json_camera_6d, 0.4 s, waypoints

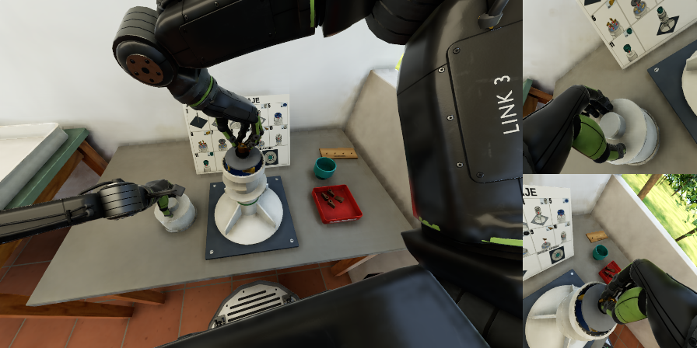R -52 -78 408, 0 64 77, 89 -35 29, 4, tips 13 37 124, 21 49 123, 4 63 126, -12 62 122, -27 55 109. L -297 98 572, 0 64 77, 25 74 -62, 60, tips 15 -9 124, 21 -84 125, 4 -84 125, -12 -85 122, -28 -87 109. Camera 582, 0 -64 -77
{"right": {"position": [-0.052, -0.078, 0.408], "rotation": [-0.459, -0.686, 0.564, 0.888, -0.354, 0.294], "gripper": 0.004, "thumb": [0.013, 0.037, 0.124], "index": [0.021, 0.049, 0.123], "middle": [0.004, 0.063, 0.126], "ring": [-0.012, 0.062, 0.122], "little": [-0.027, 0.055, 0.109]}, "left": {"position": [-0.297, 0.098, 0.572], "rotation": [0.968, -0.189, 0.163, 0.249, 0.744, -0.620], "gripper": 0.060, "thumb": [0.015, -0.009, 0.124], "index": [0.021, -0.084, 0.125], "middle": [0.004, -0.084, 0.125], "ring": [-0.012, -0.085, 0.122], "little": [-0.028, -0.087, 0.109]}}

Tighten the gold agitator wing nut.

{"right": {"position": [-0.050, -0.078, 0.405], "rotation": [-0.354, -0.718, 0.600, 0.935, -0.271, 0.227], "gripper": 0.000, "thumb": [0.023, 0.070, 0.108], "index": [0.020, 0.040, 0.119], "middle": [0.005, 0.051, 0.121], "ring": [-0.012, 0.053, 0.118], "little": [-0.028, 0.055, 0.109]}, "left": {"position": [-0.297, 0.099, 0.572], "rotation": [0.969, -0.190, 0.157, 0.246, 0.745, -0.620], "gripper": 0.060, "thumb": [0.015, -0.009, 0.125], "index": [0.021, -0.084, 0.125], "middle": [0.004, -0.084, 0.125], "ring": [-0.012, -0.084, 0.122], "little": [-0.027, -0.087, 0.109]}}
